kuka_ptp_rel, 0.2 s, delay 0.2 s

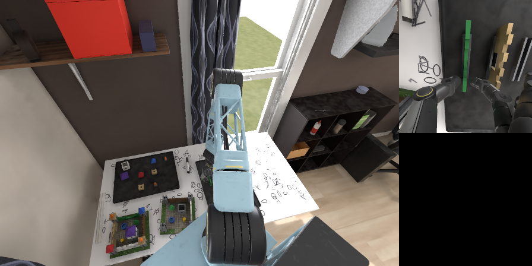R joints 40 69 4 115 45 -5 30, 455 -295 54, -1 0 -100, -39 -92 0, 20, tips 0 -23 176, 30 125 157, 0 21 178, -30 124 157. Torso joints 724. Base. Camera 4 153 1167, 55 -43 -72, -62 -79 0

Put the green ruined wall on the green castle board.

GRIP(4.1)
SET_thumb({thumb_x 0.0, thumb_y 4.2, thumb_z -0.6})
SET_index({index_x 0.0, index_y -1.8, index_z 1.3})
SET_middle({middle_x 0.0, middle_y -5.2, middle_z -2.0})
SET_ring({ring_x 0.0, ring_y -1.2, ring_z 1.0})
